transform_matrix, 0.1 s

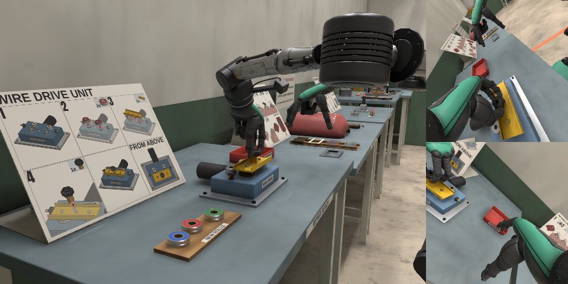R 492 -65 137, 0 0 -100, 98 22 0, 96, tips 15 -12 123, 24 105 124, 6 106 125, -10 40 67, -21 39 60. L 523 215 102, -1 1 -100, -23 97 1, 22, tips 14 -29 124, 25 -67 125, 3 -65 124, -10 -40 60, -21 -40 54. Base. Camera 57 1016 319, 58 -79 -20, -80 -59 0
right matrix: -0.221 0.975 0.000 0.492 0.975 0.221 0.002 -0.065 0.002 0.000 -1.000 0.137; gripper: 0.096; thumb: 0.015 -0.012 0.123; index: 0.024 0.105 0.124; middle: 0.006 0.106 0.125; ring: -0.010 0.040 0.067; little: -0.021 0.039 0.060
left matrix: -0.972 -0.235 -0.010 0.523 -0.235 0.972 0.009 0.215 0.008 0.011 -1.000 0.102; gripper: 0.022; thumb: 0.014 -0.029 0.124; index: 0.025 -0.067 0.125; middle: 0.003 -0.065 0.124; ring: -0.010 -0.040 0.060; little: -0.021 -0.040 0.054
base: 0.000 0.000 0.000

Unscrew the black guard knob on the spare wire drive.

right matrix: -0.221 0.975 0.000 0.493 0.975 0.221 0.002 -0.065 0.002 0.000 -1.000 0.137; index: 0.023 0.106 0.124; ring: -0.010 0.040 0.066
left matrix: -0.788 -0.615 0.000 0.524 -0.615 0.788 0.005 0.215 -0.003 0.004 -1.000 0.102; gripper: 0.007; thumb: 0.019 -0.058 0.112; index: 0.022 -0.049 0.120; middle: 0.005 -0.052 0.119; ring: -0.010 -0.040 0.058; little: -0.021 -0.041 0.052
